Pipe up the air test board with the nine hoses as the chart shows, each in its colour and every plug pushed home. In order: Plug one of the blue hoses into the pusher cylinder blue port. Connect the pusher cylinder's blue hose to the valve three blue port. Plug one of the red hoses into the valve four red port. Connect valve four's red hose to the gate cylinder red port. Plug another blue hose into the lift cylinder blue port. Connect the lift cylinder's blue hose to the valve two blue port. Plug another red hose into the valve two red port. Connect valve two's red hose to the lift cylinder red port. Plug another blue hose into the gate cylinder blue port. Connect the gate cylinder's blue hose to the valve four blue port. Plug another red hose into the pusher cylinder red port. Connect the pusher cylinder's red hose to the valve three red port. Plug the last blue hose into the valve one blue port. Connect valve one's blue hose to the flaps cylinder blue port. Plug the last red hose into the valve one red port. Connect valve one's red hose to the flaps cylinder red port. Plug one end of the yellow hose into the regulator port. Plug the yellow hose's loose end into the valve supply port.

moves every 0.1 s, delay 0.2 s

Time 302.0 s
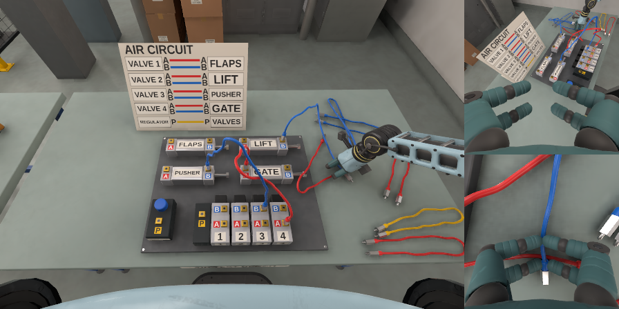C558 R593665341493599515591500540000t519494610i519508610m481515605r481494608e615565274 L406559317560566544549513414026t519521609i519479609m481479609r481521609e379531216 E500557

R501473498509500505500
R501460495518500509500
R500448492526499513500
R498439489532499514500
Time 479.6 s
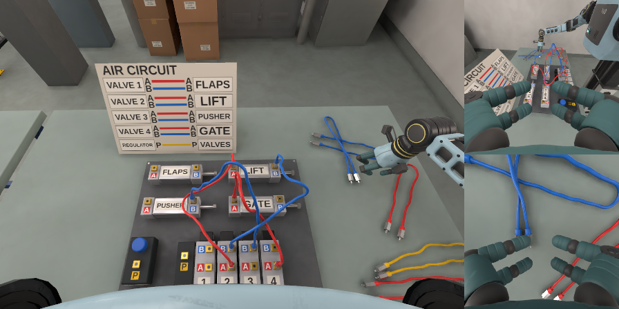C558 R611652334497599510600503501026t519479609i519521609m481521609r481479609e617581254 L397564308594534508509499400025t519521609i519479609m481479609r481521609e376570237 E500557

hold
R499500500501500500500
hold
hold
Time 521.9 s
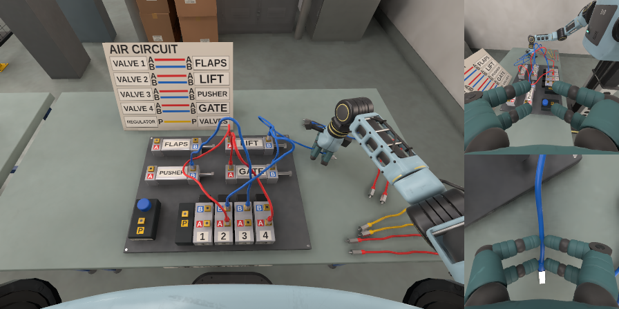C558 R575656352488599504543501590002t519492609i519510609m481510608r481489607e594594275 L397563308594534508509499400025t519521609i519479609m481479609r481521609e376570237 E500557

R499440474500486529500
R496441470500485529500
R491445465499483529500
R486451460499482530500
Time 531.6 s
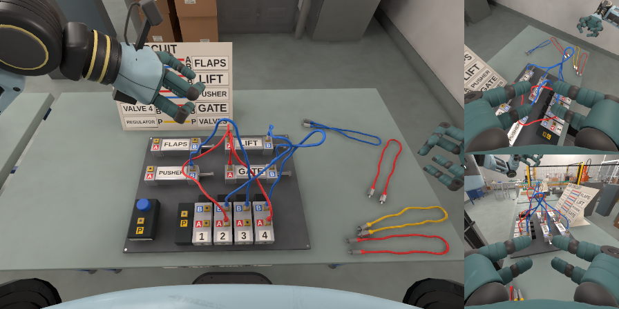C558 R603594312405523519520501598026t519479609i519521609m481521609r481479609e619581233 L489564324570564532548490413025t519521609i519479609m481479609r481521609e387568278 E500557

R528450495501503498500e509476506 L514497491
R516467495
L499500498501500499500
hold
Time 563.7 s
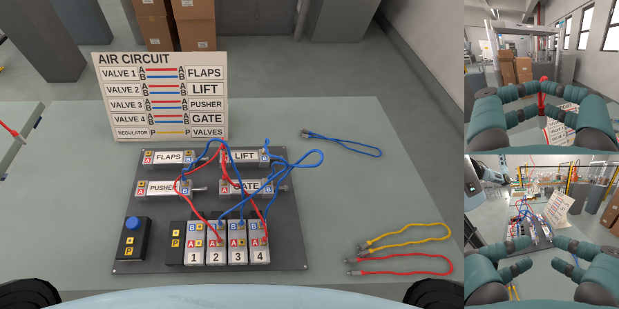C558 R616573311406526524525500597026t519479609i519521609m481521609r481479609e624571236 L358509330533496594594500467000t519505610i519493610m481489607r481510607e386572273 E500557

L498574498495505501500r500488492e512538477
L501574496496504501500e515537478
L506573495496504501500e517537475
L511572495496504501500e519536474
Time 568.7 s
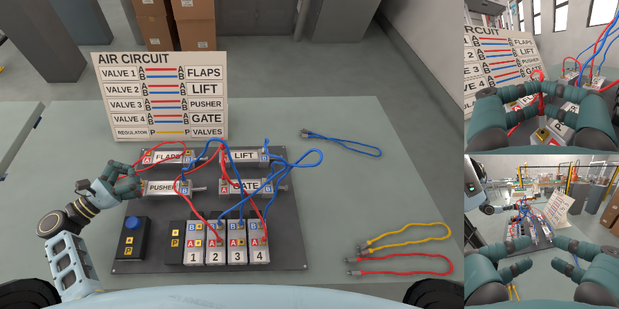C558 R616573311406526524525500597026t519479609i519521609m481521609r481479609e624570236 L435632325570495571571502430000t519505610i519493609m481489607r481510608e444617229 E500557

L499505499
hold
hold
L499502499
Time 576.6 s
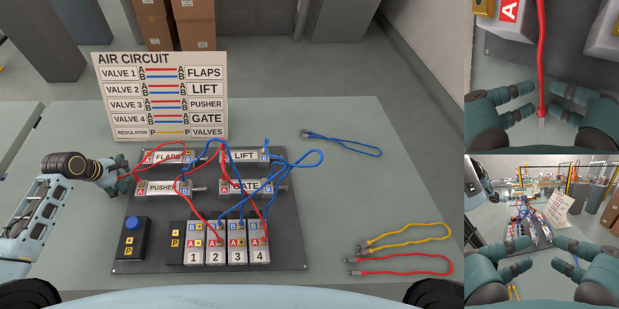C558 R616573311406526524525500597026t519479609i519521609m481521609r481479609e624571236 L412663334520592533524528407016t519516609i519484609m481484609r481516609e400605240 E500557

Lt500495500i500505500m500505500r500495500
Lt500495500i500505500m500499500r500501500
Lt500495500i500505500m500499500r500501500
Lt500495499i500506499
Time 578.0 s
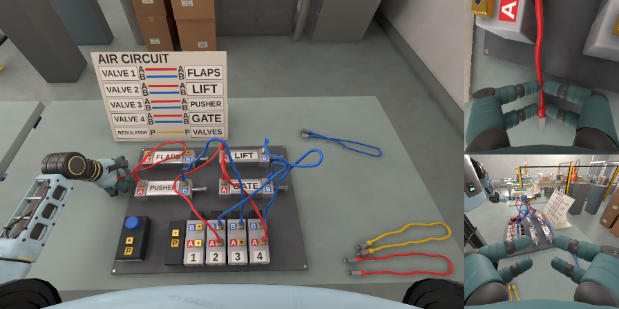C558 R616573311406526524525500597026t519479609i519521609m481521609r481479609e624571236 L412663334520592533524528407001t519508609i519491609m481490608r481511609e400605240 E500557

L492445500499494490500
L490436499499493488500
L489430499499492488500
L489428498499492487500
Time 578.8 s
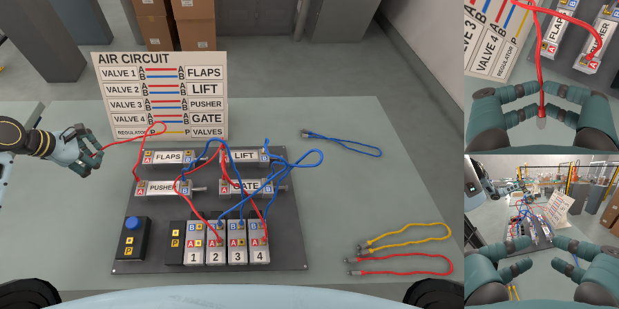C558 R616573311406526524525500597026t519479609i519521609m481521609r481479609e624571236 L408625335535587536543519412001t519508609i519491609m481490608r481511609e393599241 E500557

L492427497501492488500
L494428497502492488500e484479513
L497427497503493487500e483476512
L500427496503493487500e480472508
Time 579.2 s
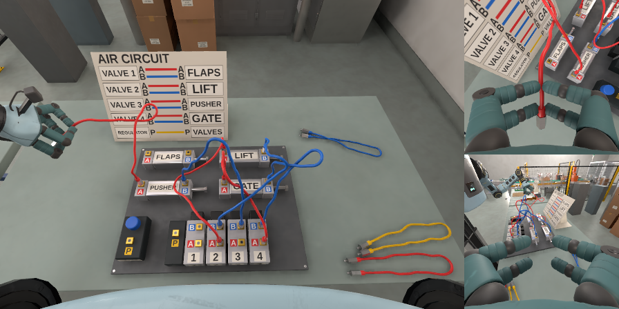C558 R616573311406526524525500597026t519479609i519521609m481521609r481479609e624571236 L405600334542581540553514417001t519508609i519491609m481490608r481511609e390595245 E500557

L502427496504493487500e481470507
L504427496504493487500
L506427496505493486500
L508428496506493486500
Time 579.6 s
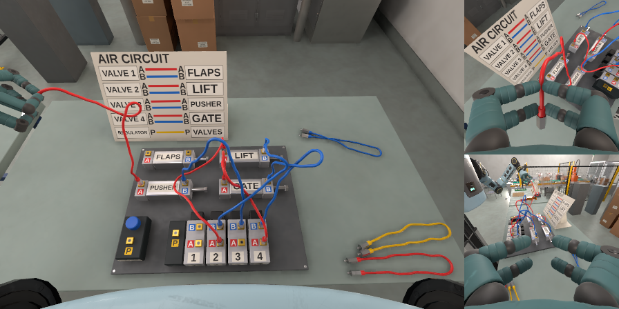C558 R616573311406526524525500597026t519479609i519521609m481521609r481479609e624571236 L405576333549573547562508422001t519508609i519491609m481490608r481511609e384586249 E500557

L508433495506493486500
L508442495505494488500
L505461496504496492500
hold
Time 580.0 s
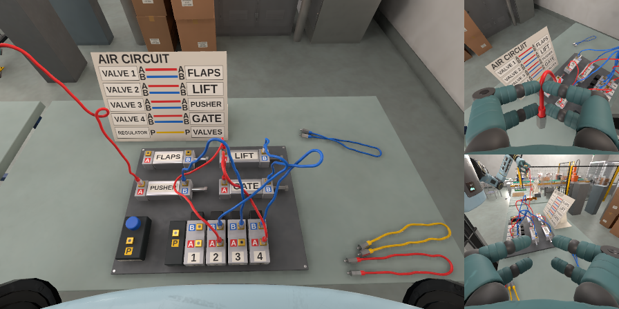C558 R616573311406526524525500597026t519479609i519521609m481521609r481479609e624571236 L408552332555562555569502428001t519508609i519491609m481490608r481511609e380577253 E500557

hold
hold
hold
L499499498500500499500
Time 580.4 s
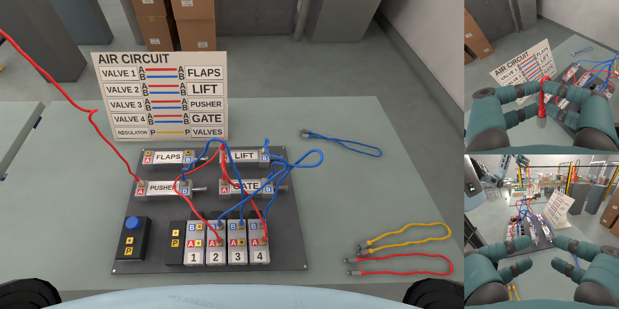C558 R616573311406526524525500597026t519479609i519521609m481521609r481479609e624571236 L409545332557558558571500430001t519508609i519491609m481490608r481511609e379574254 E500557

B498499500
B492494500
B483486500
B473479499
B464473499
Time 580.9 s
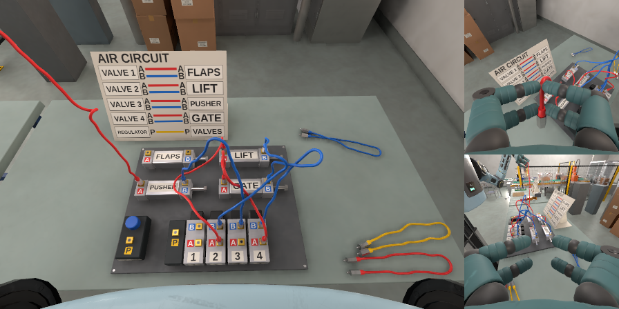C558 R616573311407526524525500597026t519479609i519521609m481521609r481479609e625571234 L409545332558558558571500430001t519508609i519491609m481490608r481511609e379574253 E500557

B457467499
B453463500
B450462499
B449461499
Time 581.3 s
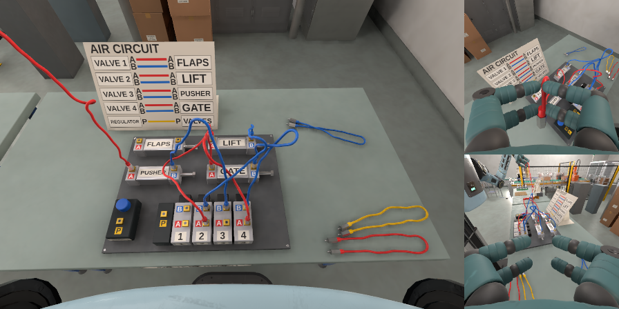C558 R616573310407526524525500597026t519479609i519521609m481521609r481479609e624571235 L409544331558557558571500430001t519508609i519491609m481490608r481511609e379574254 E500557

B450462499
B454464499
B459468499
B465473500
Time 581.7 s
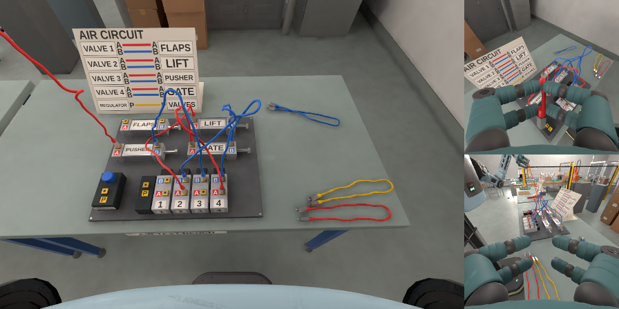C558 R616573311406526524525500597026t519479609i519521609m481521609r481479609e624571236 L409544332558558558571500430001t519508609i519491609m481490608r481511609e379574254 E500557

B473480500
B483487500
B493494500
hold
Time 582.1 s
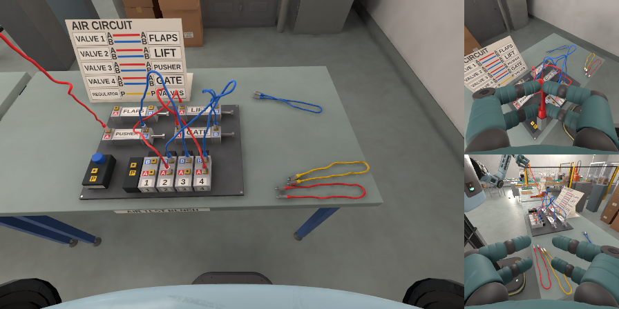C557 R616573311406525525525500597026t519479609i519521609m481521609r481479609e623571237 L409544332557558558571500430001t519508609i519491609m481490607r481511609e378574255 E500557

hold
hold
hold
hold
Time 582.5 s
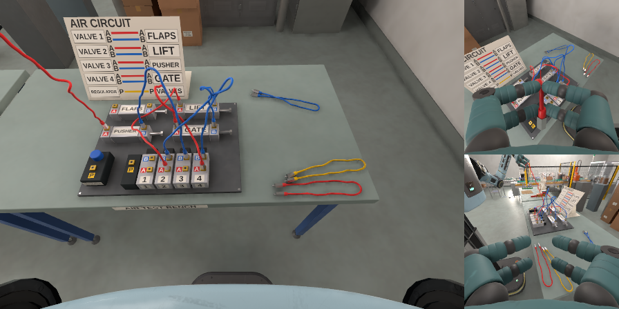C558 R616573311407526524525500597026t519479609i519521609m481521609r481479609e624571235 L409545332558558558571500430001t519508609i519491609m481490607r481511609e379574254 E500557

hold
L500499499
hold
hold
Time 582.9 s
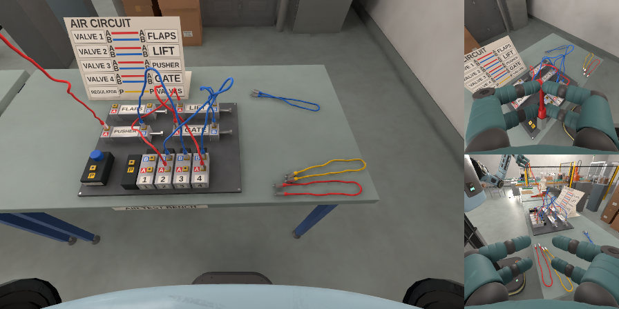C558 R616573311406526524525500597026t519479609i519521609m481521609r481479609e624571236 L409544332557558558571500430001t519508609i519491609m481490607r481511609e379574254 E500557

hold
hold
Lm500512492
hold
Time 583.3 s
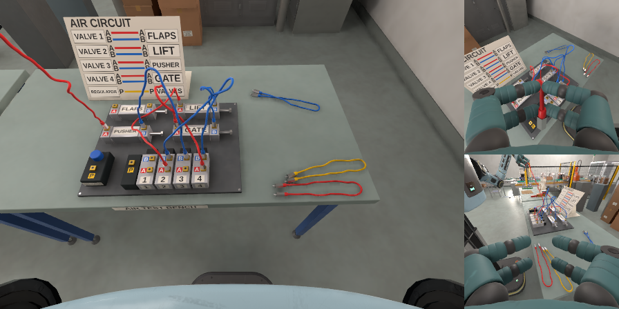C558 R616573311407526524525500597026t519479609i519521609m481521609r481479609e624571235 L409544332558558558571500430001t519508609i519491609m481490607r481511609e379574254 E500557

hold
hold
hold
hold
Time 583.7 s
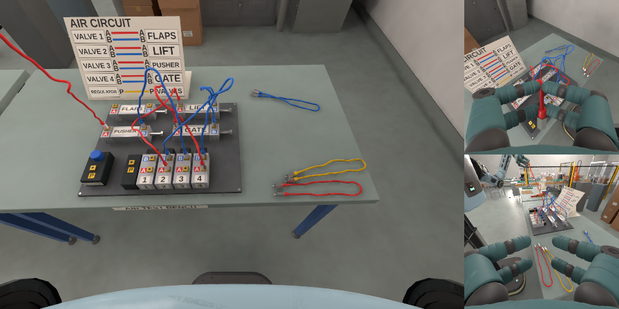C558 R616573311406526524525500597026t519479609i519521609m481521609r481479609e624571235 L409544332558558558571500430001t519508609i519491609m481490607r481511609e379574254 E500557

hold
hold
hold
Le498497497
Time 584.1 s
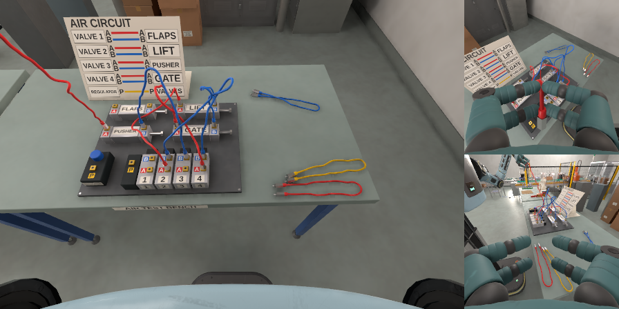C558 R616573311406526524525500597026t519479609i519521609m481521609r481479609e624571235 L409544332558558558571500430001t519508609i519491609m481491607r481511609e379574254 E500557

Le493489486
Le489481477
Le489478476
Le490477476
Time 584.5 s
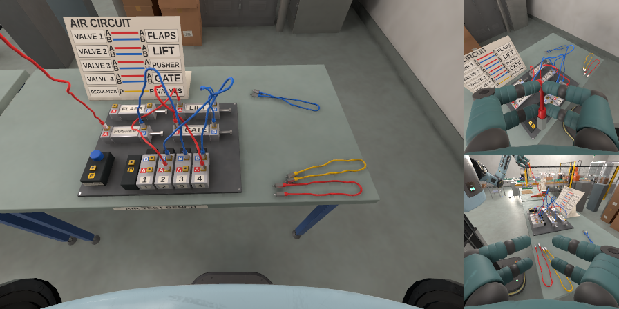C558 R616573311406526524525500597026t519479609i519521609m481521609r481479609e624571235 L409544332557558558571500430001t519508609i519491609m481491607r481511609e378573252 E500557

Le492478479
Le494479482
Le496482486
Le497484488
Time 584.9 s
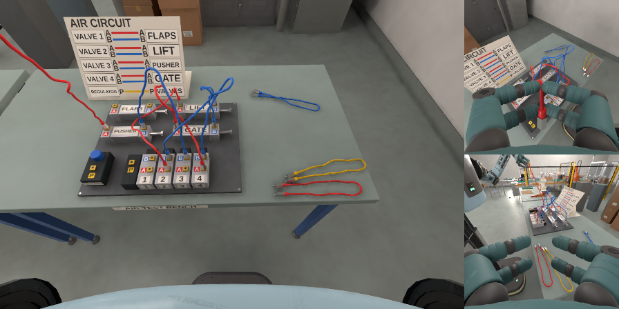C558 R616573311406526524525500597026t519479609i519521609m481521609r481479609e624571235 L409544332558558558571500430001t519508609i519491609m481491607r481511609e374565244 E500557

L504501498501501499500e498488489
L516508499503504495500e500500490
L531516499506508491500e502511490
L544524498509511487500e504521487
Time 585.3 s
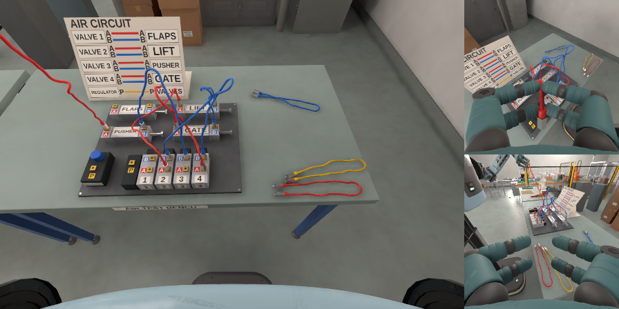C558 R616573311406526524525500597026t519479609i519521609m481521609r481479609e624571235 L410545332558557558571500430001t519508609i519491609m481491607r481511609e373560240 E500557

L550529497510512484500e506528486
L553533495511512482500
L552536494511510481500
L551538493511508480500
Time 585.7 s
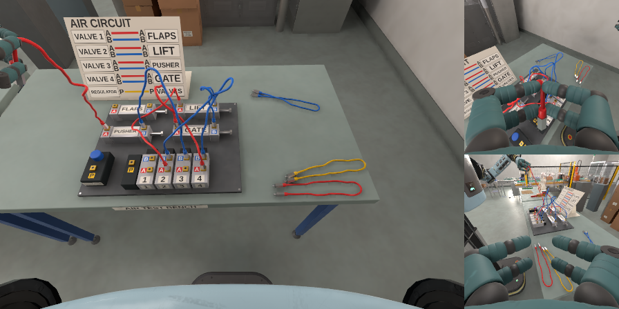C558 R616573311407526524525500597026t519479609i519521609m481521609r481479609e624571236 L423551332571544555563497422001t519508609i519491609m481491607r481511609e374565236 E500557

L549541492511505480500
L546544492510501481500
L543548492509497483500e530544480
L539551493507492485500e535542476
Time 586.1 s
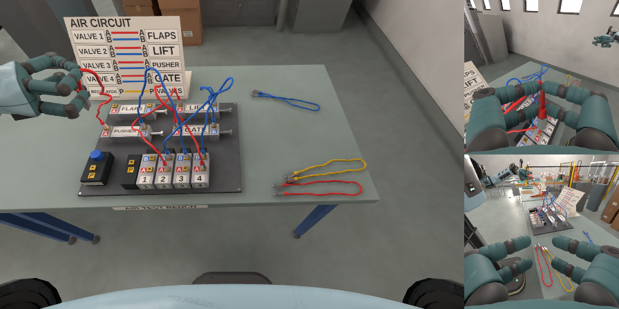C558 R616573311407526524525500597026t519479609i519521609m481521609r481479609e624570236 L441564330583520552554494416001t519508609i519491609m481491607r481511609e379577231 E500557

L536554495506486487500e540540472
L533556497505479491500e545537468
L531558499503472494500
L527560501501464499500
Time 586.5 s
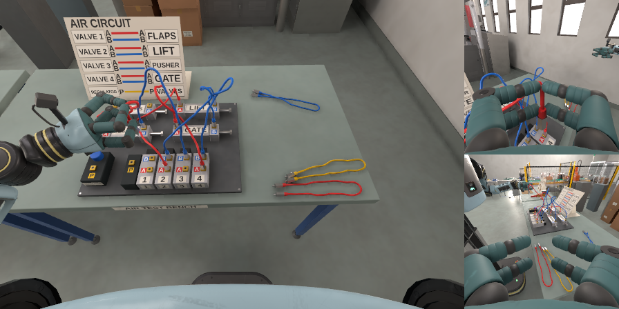C558 R616573311407526524525500597026t519479609i519521609m481521609r481479609e624571236 L454581329581499559559491420001t519508609i519491609m481491607r481511609e390593223 E500557

L523560502498457502500e539518480
L517559501496451507500e536517491
L511558500493451510500
L507559503493460510500
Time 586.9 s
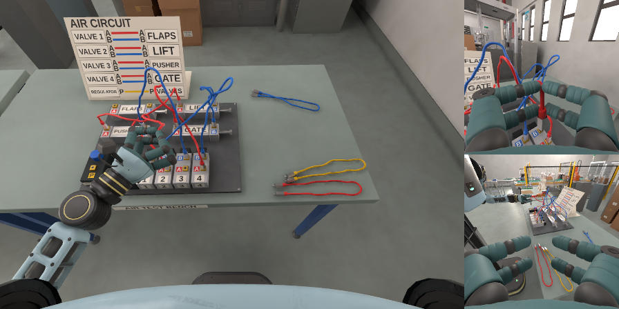C558 R616573311407526524525500597026t519479609i519521609m481521609r481479609e624570236 L463601331551494586585490448001t519508609i519491609m481491607r481511609e407603212 E500557

L507555509494473508500
L505545517496486505500
L503533521498494502500
L500519517
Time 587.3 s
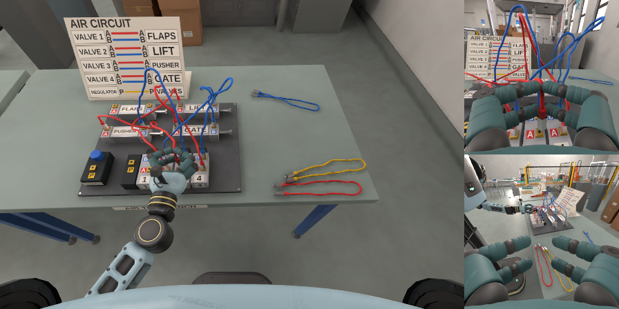C558 R616573311407526525525500597026t519479609i519521609m481521609r481479609e624571236 L464622333504503600600498496001t519508609i519491609m481491607r481511609e423610213 E500557

L499509508
hold
L500500499
hold
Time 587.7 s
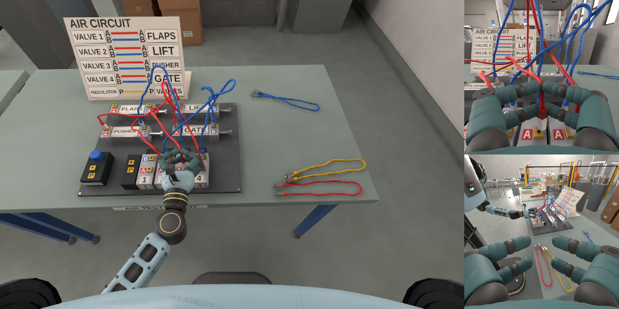C558 R616573311407526524525500597026t519479609i519521609m481521609r481479609e624571236 L465631339499505600600500501001t519508609i519491609m481491607r481511609e428614219 E500557

hold
hold
hold
hold
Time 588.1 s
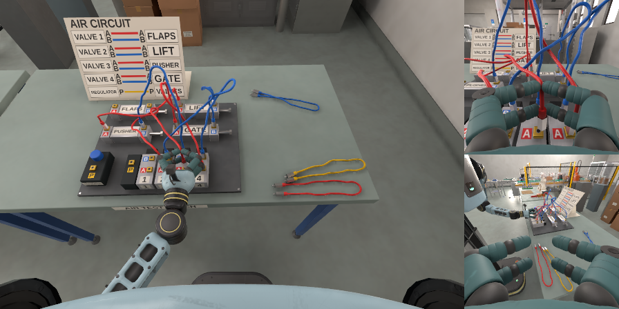C558 R616573311406526524525500597026t519479609i519521609m481521609r481479609e624571236 L465631339499505600600500501001t519508609i519491609m481491607r481511609e428614219 E500557

hold
hold
hold
hold
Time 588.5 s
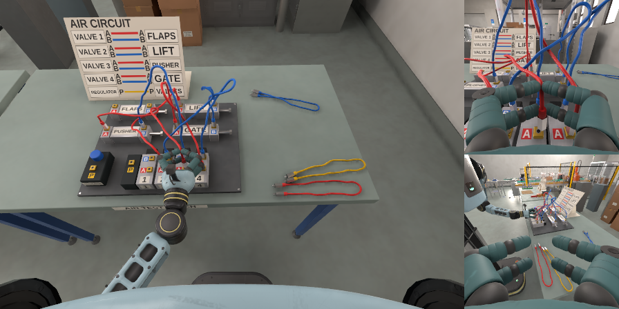C558 R616573311406526524525500597026t519479609i519521609m481521609r481479609e624571236 L465631339499505600600500501001t519508609i519491609m481491607r481511609e428614219 E500557

hold
hold
hold
hold
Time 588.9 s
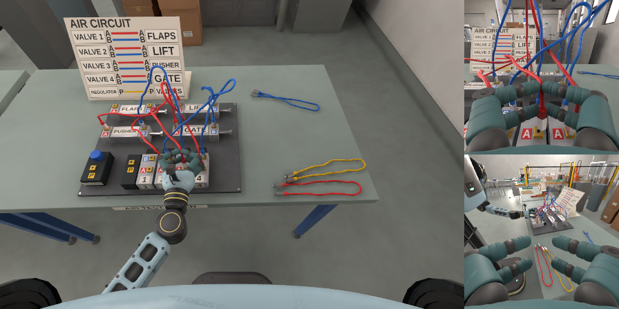C558 R616573311406526524525500597026t519479609i519521609m481521609r481479609e624571236 L465631339499505600600500501001t519508609i519491609m481491607r481511609e428614219 E500557

hold
hold
hold
hold
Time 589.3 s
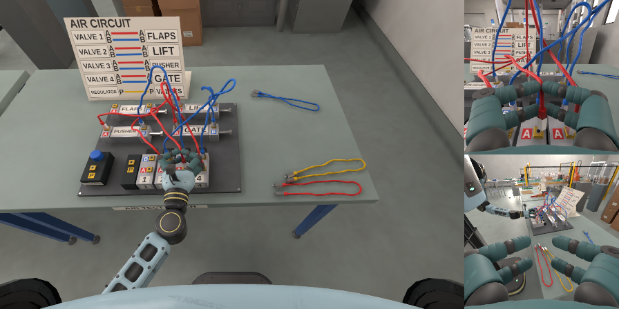C558 R616573311406526524525500597026t519479609i519521609m481521609r481479609e624571236 L465631339499505600600500501000t519508609i519491609m481491607r481511609e428614219 E500557

hold
hold
hold
hold
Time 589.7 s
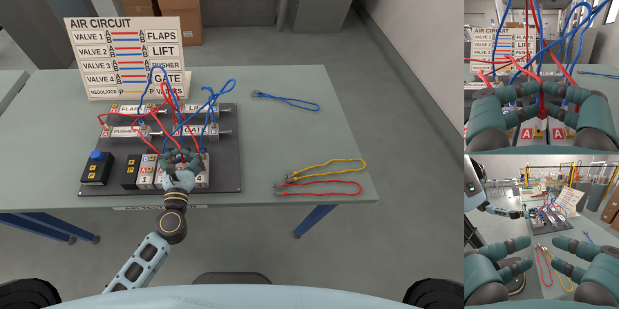C558 R616573311406526524525500597026t519479609i519521609m481521609r481479609e624571236 L465631339499505600600500501000t519507608i519491609m481491607r481511609e428614219 E500557

hold
hold
hold
hold
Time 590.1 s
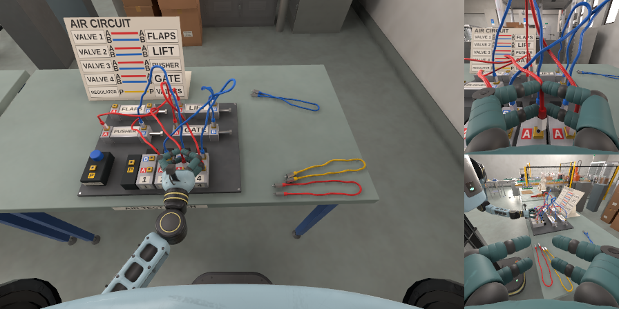C558 R616573311406526524525500597026t519479609i519521609m481521609r481479609e624571236 L465631339499505600600500501000t519507608i519491609m481491607r481511609e428614219 E500557

hold
hold
hold
hold
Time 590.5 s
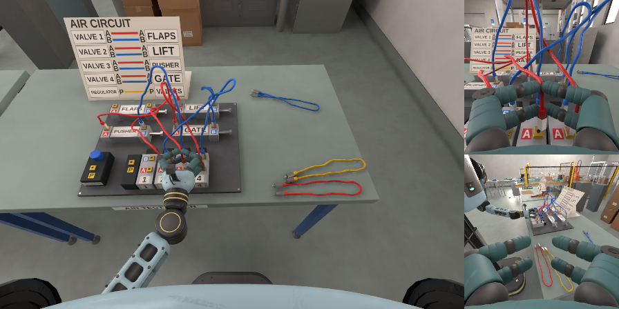C558 R616573311406526524525500597026t519479609i519521609m481521609r481479609e624571236 L465631339499505600600500501000t519507608i519491609m481491607r481511609e428614219 E500557

hold
hold
hold
hold
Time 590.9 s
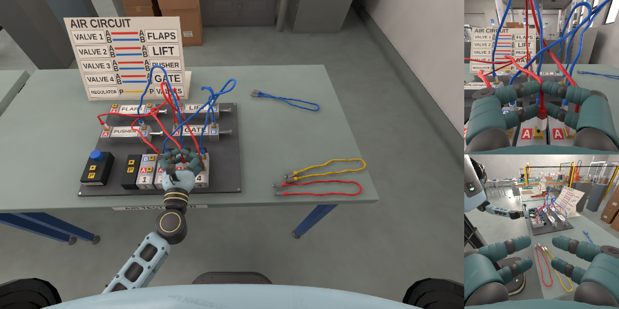C558 R616573311406526524525500597026t519479609i519521609m481521609r481479609e624571236 L465631339499505600600500501000t519507608i519491609m481491607r481511609e428614219 E500557

hold
hold
hold
hold
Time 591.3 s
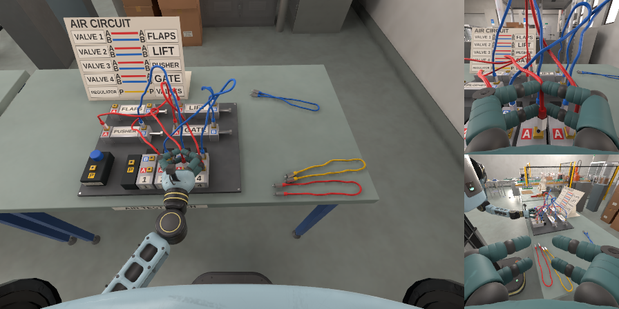C558 R616573311406526524525500597026t519479609i519521609m481521609r481479609e624571236 L465631339499505600600500501000t519507608i519491609m481491607r481511609e428614219 E500557

hold
hold
hold
hold
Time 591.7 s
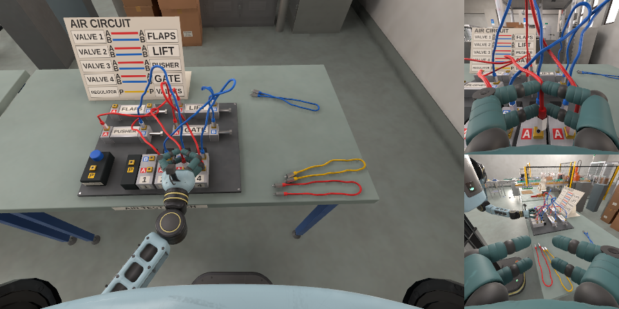C558 R616573311406526524525500597026t519479609i519521609m481521609r481479609e624571236 L465631339499505600600500501000t519507608i519491609m481491607r481511609e428614219 E500557

hold
hold
hold
hold
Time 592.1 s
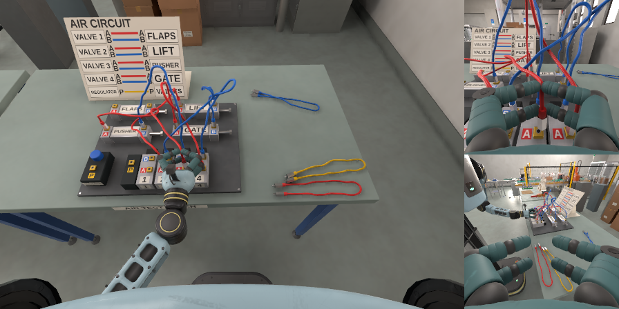C558 R616573311406526524525500597026t519479609i519521609m481521609r481479609e624571236 L465631339499505600600500501000t519507608i519491609m481491607r481511609e428614219 E500557

hold
hold
hold
hold
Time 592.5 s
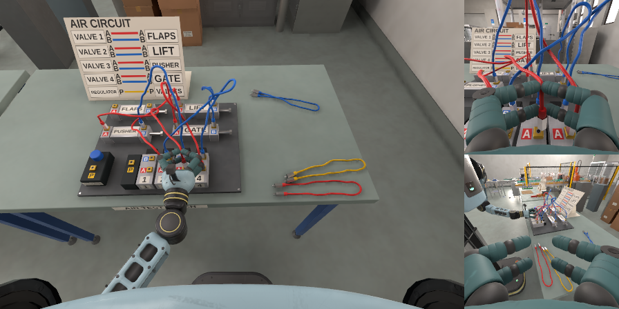C558 R616573311406526524525500597026t519479609i519521609m481521609r481479609e624571236 L465631339499505600600500501000t519507608i519491609m481491607r481511609e428614219 E500557

hold
hold
hold
hold
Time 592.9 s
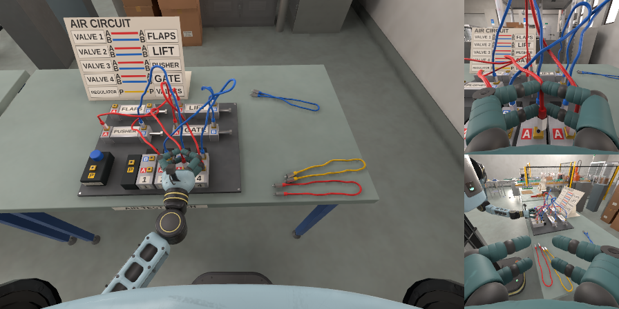C558 R616573311406526524525500597026t519479609i519521609m481521609r481479609e624571236 L465631339499505600600500501000t519507608i519491609m481491607r481511609e428614219 E500557

hold
hold
L497502500502500501500
L496505501503500502500
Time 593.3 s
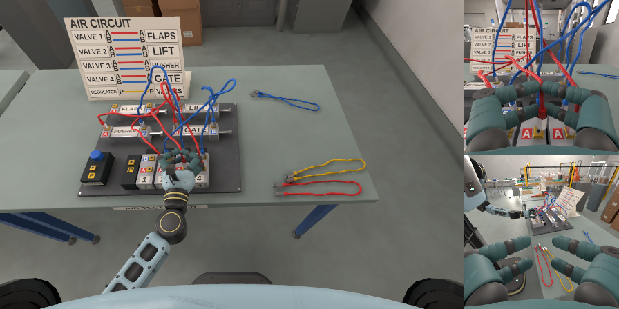C558 R616573311406526524525500597026t519479609i519521609m481521609r481479609e624571236 L465631339499505600600500501000t519507608i519491609m481491607r481511609e428614219 E500557

L495507501505500502500
L496507501505501502500
L497506500
L498505500
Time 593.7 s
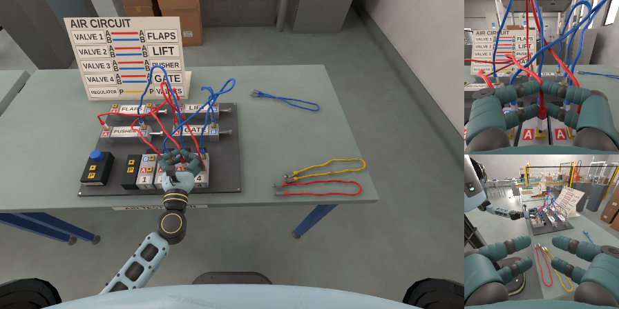C558 R616573311406526524525500597026t519479609i519521609m481521609r481479609e624571236 L464632339499502600600502501000t519507608i519491609m481491607r481511609e426614221 E500557

L499505500
L499505499
L499503499500500500500
Li500513489m500507495r500492494
